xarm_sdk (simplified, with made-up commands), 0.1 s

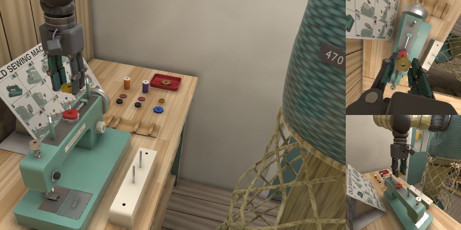R 536 -431 300, 0 -1 -100, -77 64 0, 38. Base. Camera 634 265 694, -41 -70 -58, -89 45 9
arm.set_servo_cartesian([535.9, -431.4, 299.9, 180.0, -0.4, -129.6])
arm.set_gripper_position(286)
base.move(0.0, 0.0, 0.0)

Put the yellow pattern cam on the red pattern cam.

arm.set_servo_cartesian([540.5, -429.4, 284.6, 180.0, 0.0, -129.6])
arm.set_gripper_position(237)
base.move(0.1, 0.0, 0.0)
